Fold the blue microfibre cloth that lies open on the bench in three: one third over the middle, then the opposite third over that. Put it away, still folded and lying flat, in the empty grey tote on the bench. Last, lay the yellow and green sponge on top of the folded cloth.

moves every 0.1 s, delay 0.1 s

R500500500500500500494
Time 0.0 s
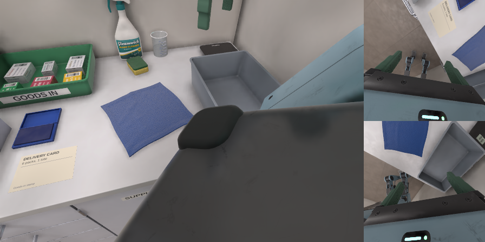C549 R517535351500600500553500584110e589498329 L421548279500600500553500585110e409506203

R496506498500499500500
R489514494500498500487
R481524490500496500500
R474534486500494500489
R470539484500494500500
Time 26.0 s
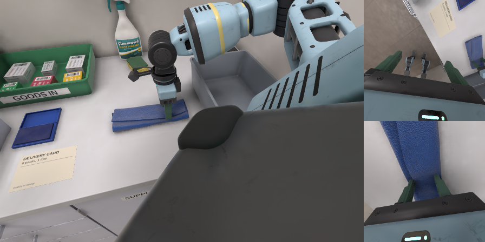C549 R486610357500600500480500598050e561533357 L421547279500600500553500585110e409506203

R500503500
hold
hold
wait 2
R500503500500499500490
R499503500500499500490
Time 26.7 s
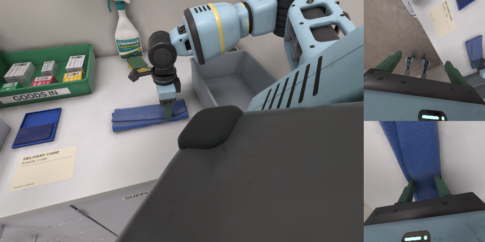C549 R486611357500600500481500598049e561533357 L421547279500600500553500585110e409506203

R499503499500500500490
R498502500500500500490
R498502500500500500490
R498503500500500500490
R499503499500500500490
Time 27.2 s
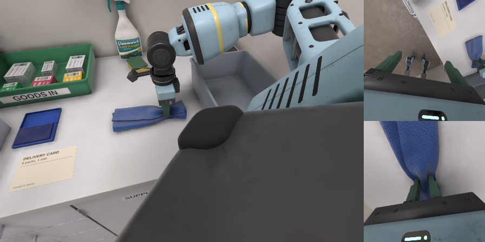C549 R485611357500600500480500598021e560533357 L421547279500600500553500585110e409506203

R499502499500500500490
R499503500500500500493
R498503500500500500493
R499503500500500500494
R500503500500500500494
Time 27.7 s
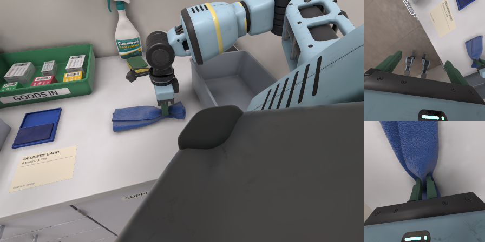C549 R485611357499600500481499598012e559532357 L421547279500600500553500585110e409506203

R500503500500500500494
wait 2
R500502500
R499497500
R498491500
R496480499501499501500
R495470499502499502500
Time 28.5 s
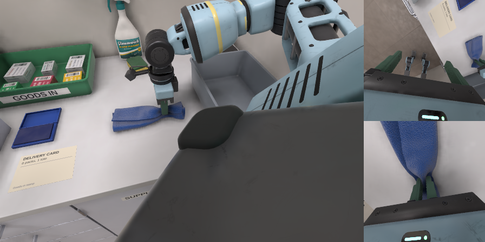C549 R484609357499600501481499598011e559532357 L421548279500600500553500585110e409506203

R495465500504500503500
R494462500505501504500
R494462501506504505500
R495464500505507505500
R497468500504511506500
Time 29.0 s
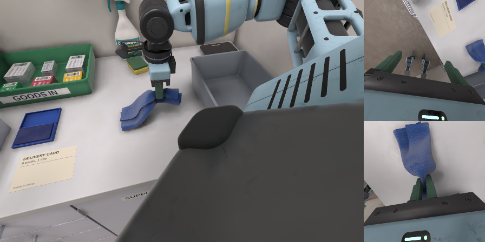C549 R481590357493599508483491598011e562528356 L421547279500600500553500585110e409506203

R498472500503516507500
R499475500501520507500
R499477499500523507500
R500478499500524508500
R500478499500524508500
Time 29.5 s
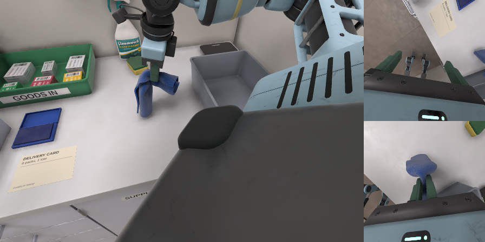C549 R480574357485597516516486598011e566525354 L421547279500600500553500585110e409506203

R500478500500524508500e502498499
R500478500500523508500e501497499
R500478500499524508500e500496499
R500479499499523507500
R501487500500514504500
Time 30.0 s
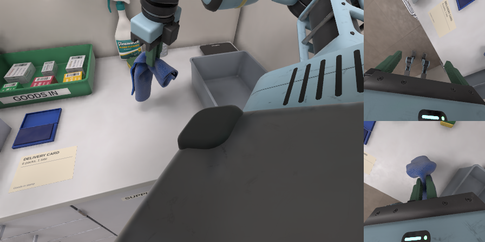C549 R480563356480595524554490584011e567524354 L421548279500600500553500585110e409506203

R500496500500505502500
R500500500
hold
R500500500500501500500
hold
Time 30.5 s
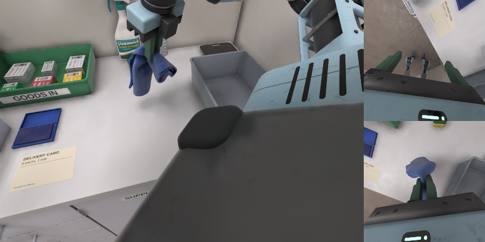C549 R480558356479594527568494573011e567523353 L421548279500600500553500585110e409506203

hold
hold
hold
hold
hold
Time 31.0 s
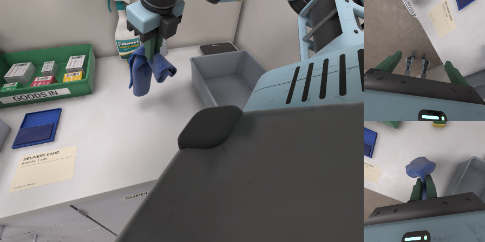C549 R480559356479594528568494573011e567523353 L421548279500600500553500585110e409506203

hold
hold
hold
hold
hold
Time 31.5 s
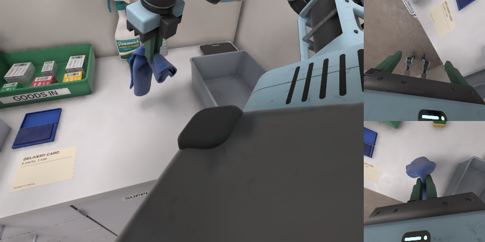C549 R480559356479594528568494573011e567523353 L421548279500600500553500585110e409506203

hold
hold
hold
hold
hold
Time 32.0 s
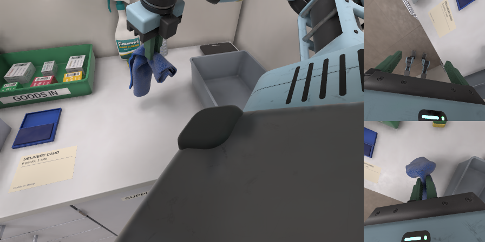C549 R480559356479594528568494573011e567523353 L421548279500600500553500585110e409506203

hold
hold
hold
hold
hold
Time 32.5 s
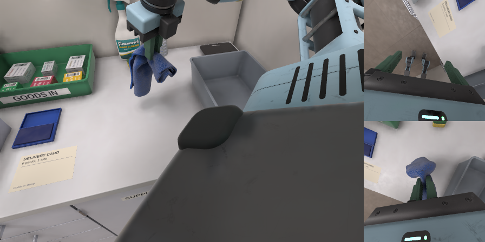C549 R480559356479594528568494573011e567523353 L421548279500600500553500585110e409506203

hold
hold
hold
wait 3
R500500499
R499500498499500500500
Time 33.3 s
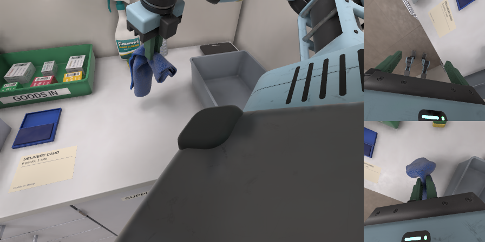C549 R480559356479594528568494573011e567523353 L421548279500600500553500585110e409506203

R498500497e499492498
R499501497498500499500e500489497
R500500496498500499500e500490497
R501500496498500499500e501486495
R502499497497501498500e502483494
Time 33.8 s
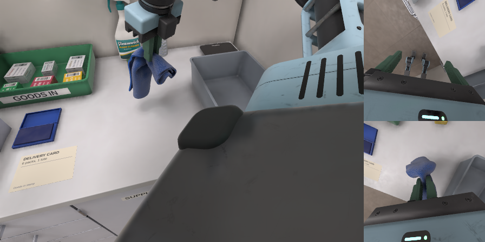C549 R480559354480595525567495574011e567519352 L421548279500600500553500585110e409506203

R504497499497502498500e503485494
R506497501497503498500e505482492
R509496503497505498500e507479489
R511494505497506498500e508478487
R513492506497507499500e509478485
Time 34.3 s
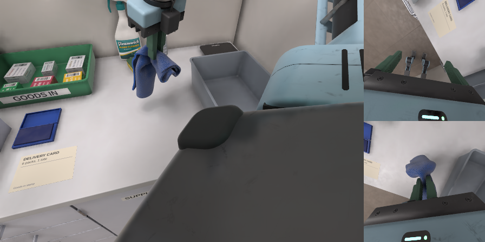C549 R483557354484597521570496572011e569509348 L421548279500600500553500585110e409506203

R515491508497508499500e510476483
R516490510497510498500e509476482
R517489510497510498500e508476480
R518488510497510499500e508477479
R519487511497511499500e507479480
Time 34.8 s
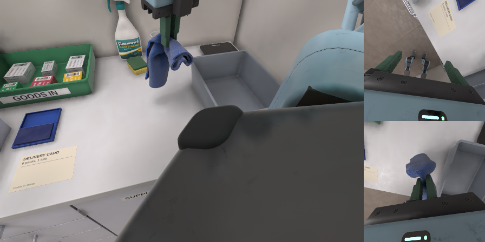C549 R491552359489598517579498561011e574496338 L421548279500600500553500585110e409506203

R519488510497511499500e505482481
R517490508498509499500e504485483
R513492507498507499500e503488487
R509495505499506499500e501492492
R505497503e501496495
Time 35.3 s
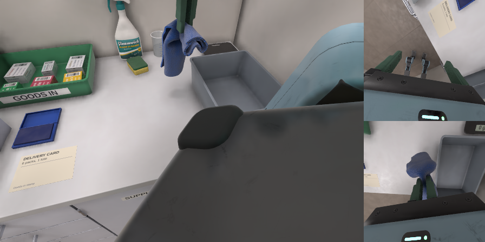C549 R501546363493599514588500547011e577487329 L421548279500600500553500585110e409506203

Re501498498
hold
hold
hold
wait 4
R510500504498503499500
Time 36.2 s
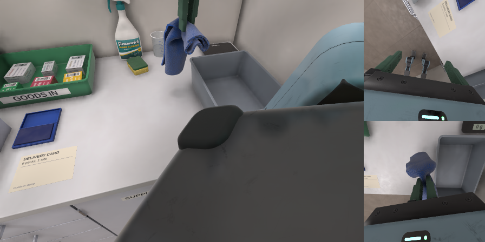C549 R502545364494599514589499545011e577487328 L421548279500600500553500585110e409506203

R522501509496505497500
R535501514493508496500
R544501518492510494500
R547501519491510493500e511506497
R547501520491510493500e508504498
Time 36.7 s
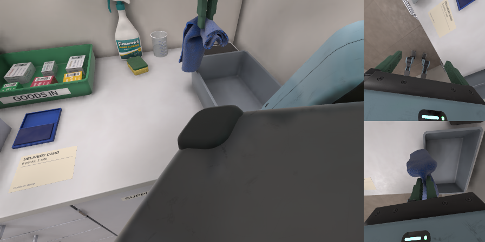C549 R514546368499600506593499537011e583490328 L421548279500600500553500585110e409506203

R542504520492509494500e505505501
R535509521494508494500
R525516522495506495500
R515523523497504497500
R505530523
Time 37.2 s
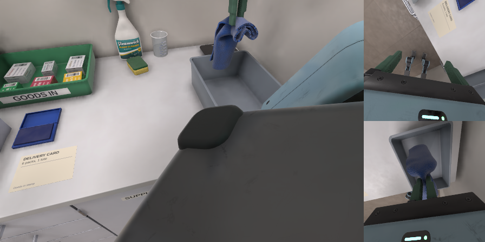C549 R538550380509599489597494523011e585494330 L421548279500600500553500585110e409506203

R498534523500502499500
R496536520
R496536515
R497534508e496513510
R499530502e498509506
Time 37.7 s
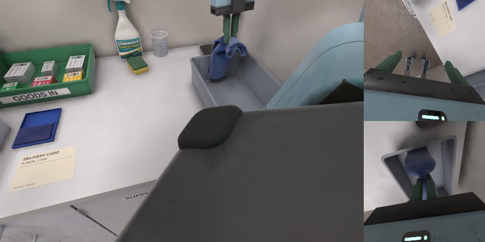C549 R538568391511599487597492521011e581504339 L421548279500600500553500585110e409506203

R500518500
hold
hold
hold
hold
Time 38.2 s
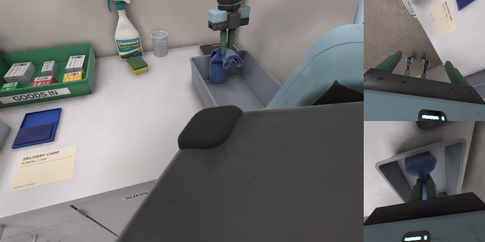C549 R538577392510599488597492521011e581507341 L421548279500600500553500585110e409506203

hold
R501511493500500500500
R502522486
R504525481
R505523478
R505522475500499500500
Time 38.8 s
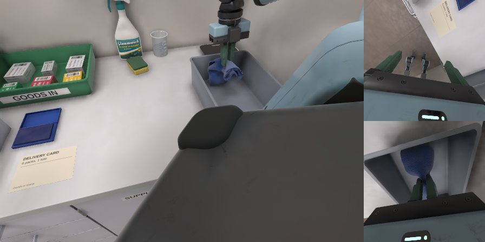C549 R539585386510599488597492521011e583507340 L421548279500600500553500585110e409506203

R505521475
R505520476
R505520477
R505518477
R505516478
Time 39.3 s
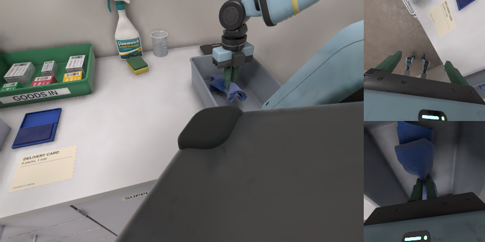C549 R542597372511599488597492523011e587505336 L421548279500600500553500585110e409506203

R505516479
R504515480
R504514483
R503513485
R503511488
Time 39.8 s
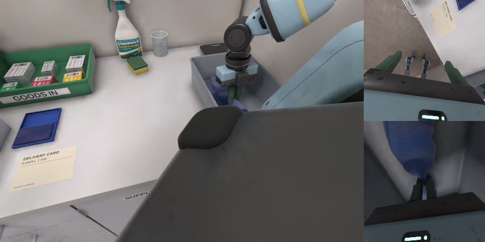C549 R544606362511599488597492523011e587503335 L421548279500600500553500585110e409506203

R502509490
R501505494
R500502497499501500500
hold
R500502500
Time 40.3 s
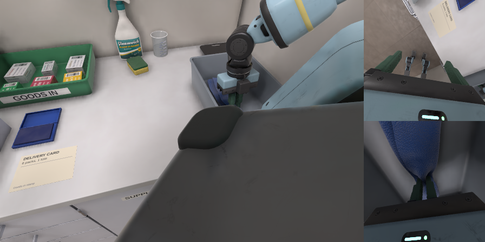C549 R544608358511599488597492523011e587503335 L421548279500600500553500585110e409506203

R500502500500501500510
hold
R501502499500500500506
hold
R500500499500500500513
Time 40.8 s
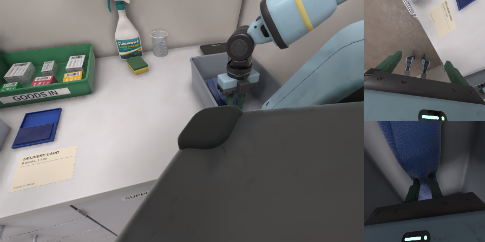C549 R544609358511599488597492522026e587503335 L421548279500600500553500585110e409506203

R500500498
R500500498500500500514
hold
R501499499
R501494499
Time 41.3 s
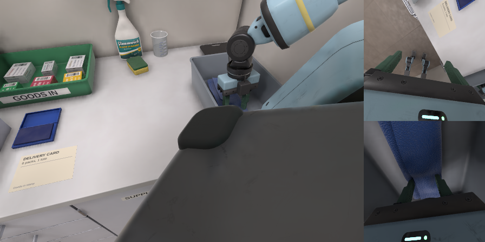C549 R544609357511599488597492522053e587503334 L421548279500600500553500585110e409506203

R500485500
R499472503
R499461505
R499455507
R497454509
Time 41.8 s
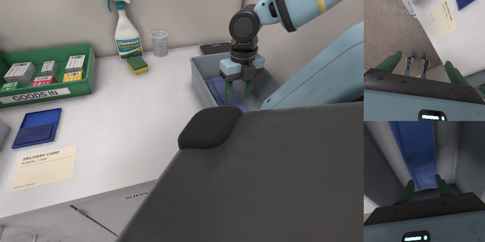C549 R544594358511599489597492522053e589497329 L421548279500600500553500585110e409506203

R492457512
R486463515500499500504
R477474520501498501500
R468484523502497502506
R462492526503496503500e478509525
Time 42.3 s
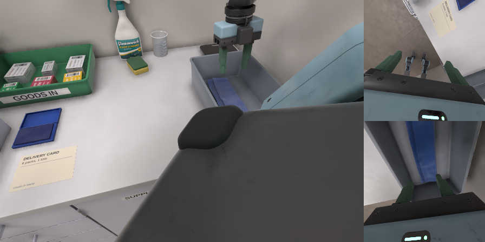C549 R536574367509599490597493524060e588493326 L421548279500600500553500585110e409506203

R458497528503496503504e473510527
R456499529503496504500e470512527
R455499530503496504503e468511524
R455499530504496504500e464508521
R455500530504496504504e461505517
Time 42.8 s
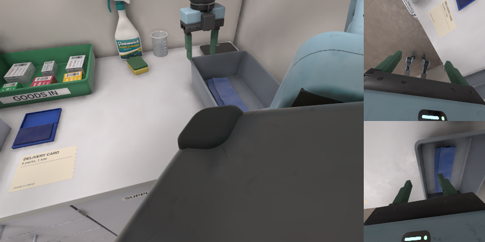C549 R515572381505600495595497531067e573499340 L421548279500600500553500585110e409506203

R456503530505496504500e460504514
R457507530506496504503e460505511
R457512529508496505500e462506509
R457516529510495506504e464508507
R458518530511495506500
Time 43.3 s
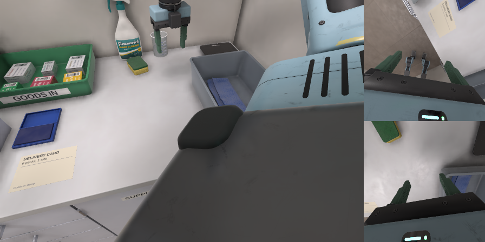C549 R489576399497600506592500539078e551502349 L421548279500600500553500585110e409506203

R458520530512496506503
R458521530512496506500
R458521529512495506504
R457521530512495507500
R460519527511496506500
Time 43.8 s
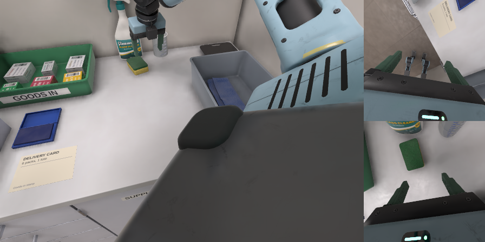C549 R466587416486596526588501547085e531511352 L421548279500600500553500585110e409506203

R476512517507497504500
R492503506
R499499501502500501500
hold
hold
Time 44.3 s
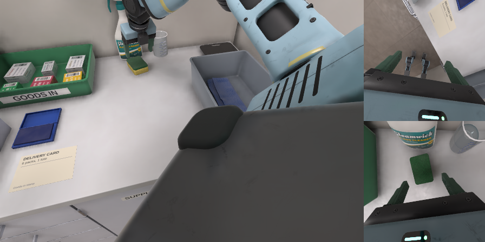C549 R457591422480592533587500550085e522518353 L421548279500600500553500585110e409506203

hold
hold
R500499500
R500499501
hold
hold
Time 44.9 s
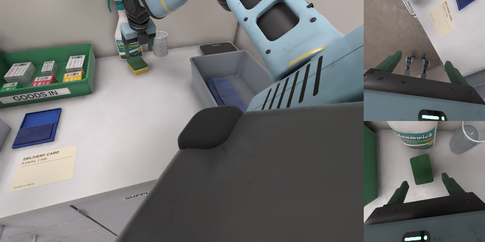C549 R457591422480592534587500550085e522518353 L421548279500600500553500585110e409506203

R498507502499499499500
R495514504498499498500
R492522507498499498500
R490525509498499498500
R493525509
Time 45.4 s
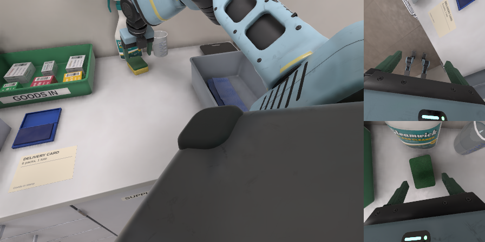C549 R455598424482594530586500551085e517524353 L421548279500600500553500585110e409506203

R494523508
R496521507500499500500
R496519506
R498511504
R499504501
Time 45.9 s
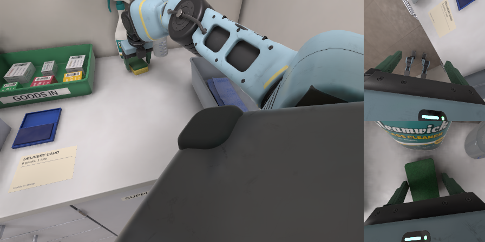C549 R452610428482594529585500552085e507541352 L421548279500600500553500585110e409506203

hold
R500500500500501500464
hold
R500500500500500500500
hold
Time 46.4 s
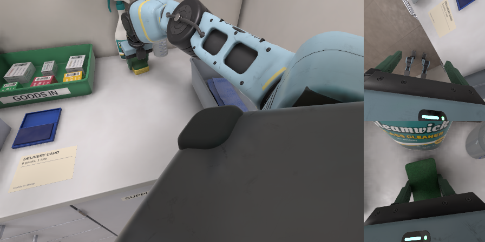C549 R452611428483594529586500551062e506543351 L421548279500600500553500585110e409506203

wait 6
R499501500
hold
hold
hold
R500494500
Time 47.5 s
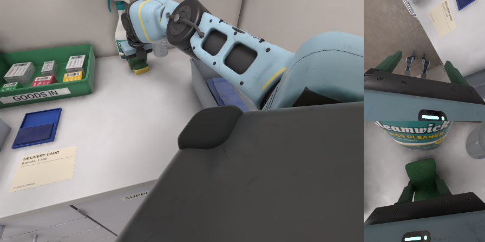C549 R452611428482594529586500552051e506543351 L421548279500600500553500585110e409506203

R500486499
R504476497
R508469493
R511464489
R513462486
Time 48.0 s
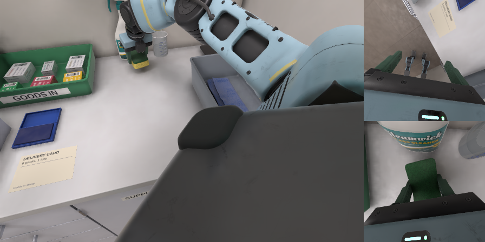C549 R453601427482594530586500552060e512532353 L421548279500600500553500585110e409506203

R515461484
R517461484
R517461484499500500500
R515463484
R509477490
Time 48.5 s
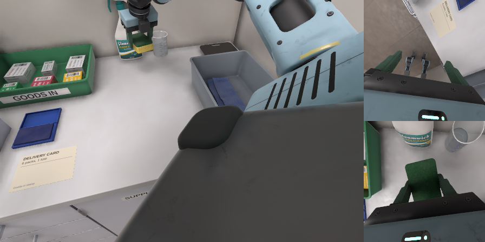C549 R462579418482594530586500551065e529512352 L421548279500600500553500585110e409506203

R503493497
hold
hold
R500500500
hold
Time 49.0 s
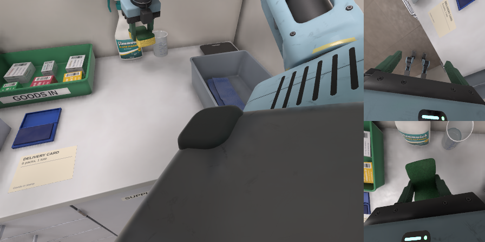C549 R464573416483594529586500551051e533508351 L421548279500600500553500585110e409506203

R500500500
R502499500
R505496499
R509494498499500499500e506494498
R513492496499501498500e508490496
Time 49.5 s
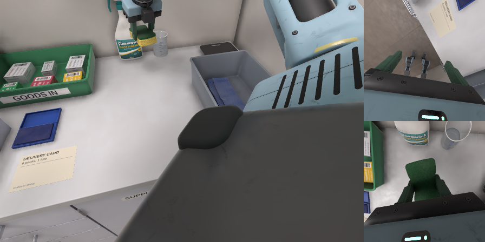C549 R466572415483594529586500551050e534507351 L421548279500600500553500585110e409506203

R517490495499501498500e511487495
R521489495498502498500e514488495
R525488494498502498500e517488495
R529489494498503498500e520487494
R532490493497504497500e522487492
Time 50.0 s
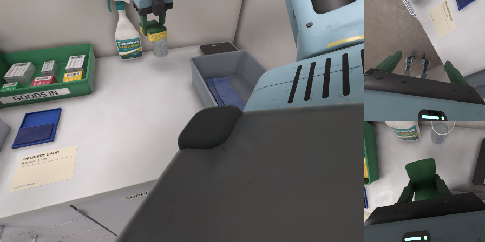C549 R477566412487595527587498549050e541501349 L421548279500600500553500585110e409506203

R535491491497504497500e523487491
R537492490497504497500e525487490
R538494489497505497500e527488489
R539496487497505497500e527489488
R540499486497505497500e527491487
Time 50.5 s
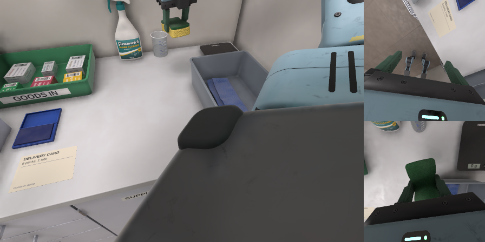C549 R497562406494597523591496541050e555494343 L421548279500600500553500585110e409506203

R540501485497505497500e527492486
R539502483497506497500e526493486
R537504482497506497500e525493485
R535506481497505498500e524494485
R533507480497505498500e523496485
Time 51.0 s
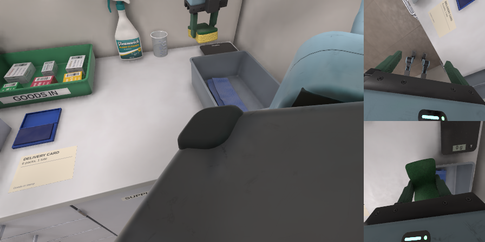C549 R517563398499598518594494532050e570490335 L421548279500600500553500585110e409506203

R530509479497505498500e521497485
R527510479498505498500e518498486
R523509481498504498500e516498488
R519509482498503498500e513499490
R515508485498503499500e510500492
